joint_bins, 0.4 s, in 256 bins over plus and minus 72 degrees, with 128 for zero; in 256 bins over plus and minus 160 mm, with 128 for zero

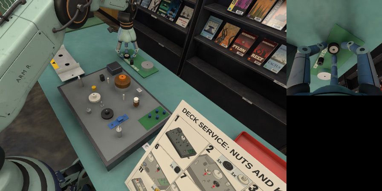R joints -24 48 53 -5 68 30, 584 265 825, 1 1 -100, 100 -8 1, 42, tips 0 -29 147, 25 15 147, -25 15 147. Torso joints 155. Base. Camera 138 -286 1295, 49 45 -75, 72 -69 6

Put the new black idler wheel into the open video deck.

128 129 128 128 127 128 76 128 128 128 128 128 128 128 128 128 128 128 128 128
